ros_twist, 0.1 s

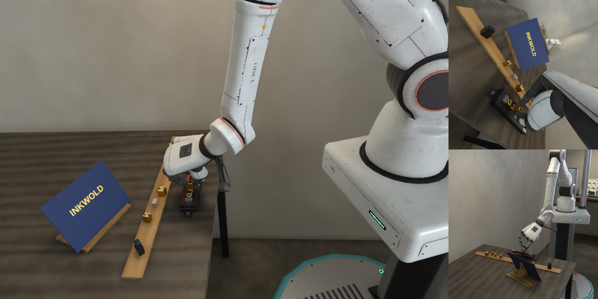R 491 -294 58, -12 -47 -88, 95 -31 3, 6, tips 21 46 176, 22 83 178, 9 64 89, -14 60 79, -31 60 72. Camera 541 451 663, -18 -81 -56, -97 25 -5

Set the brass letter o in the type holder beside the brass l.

twist: {linear: {x: 0.002, y: 0.002, z: -0.025}, angular: {x: 0.00, y: 0.00, z: 0.00}}
gripper: {position: 0.000}
thumb: {thumb_x: 0.000, thumb_y: 0.000, thumb_z: 0.000}
index: {index_x: 0.000, index_y: 0.000, index_z: 0.000}
middle: {middle_x: 0.000, middle_y: 0.000, middle_z: 0.000}
ring: {ring_x: 0.000, ring_y: 0.000, ring_z: 0.000}
little: {little_x: 0.000, little_y: 0.000, little_z: 0.000}
